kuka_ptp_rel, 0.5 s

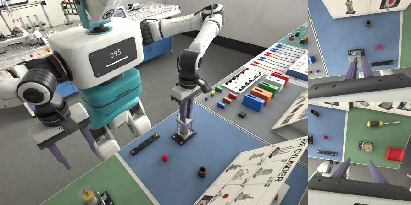R joints 139 73 -121 134 -70 92 63, 304 -288 233, 0 0 -100, -8 -100 0, 71. L joints 106 34 -105 112 -79 79 -108, 401 112 160, -1 -1 -100, -6 -100 1, 19. Torso joints 335. Base. Camera 696 -318 684, -57 51 -65, 71 70 -7

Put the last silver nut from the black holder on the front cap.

L: PTP_REL {A1 4.34, A2 -6.39, A3 0.55, A4 1.86, A5 4.08, A6 -1.09, A7 31.70}
